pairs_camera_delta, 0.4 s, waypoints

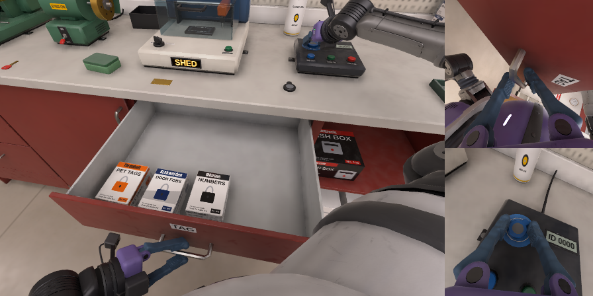R 305 -357 710, -1 -25 97, 100 -1 1, 34. L -90 222 457, 76 -6 64, 11 -97 -22, 20. Camera 525, 0 -68 -74

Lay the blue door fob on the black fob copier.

R: position x=+0 y=+2 z=+2 rotation rx=-0.1 ry=+0.0 rz=+0.0 grip=+22
